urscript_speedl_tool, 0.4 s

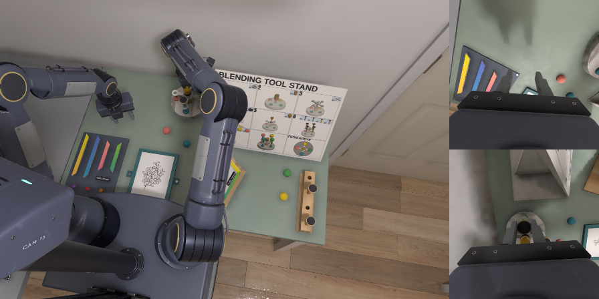R -86 968 627, 25 97 -3, -15 1 -99, 28. L -359 1011 524, 0 100 0, 96 0 28, 48. Base. Camera 1105, 0 93 37, 100 0 0

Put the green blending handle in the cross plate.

speedl(in_tool([-0.004, 0.000, 0.018, 0.00, 0.00, 0.00]), a=5) # right
rq_move(200) # right
speedl(in_tool([0.000, 0.000, 0.000, 0.00, 0.00, 0.00]), a=5) # left
rq_move(145) # left
set_base([0.000, 0.000, 0.000])
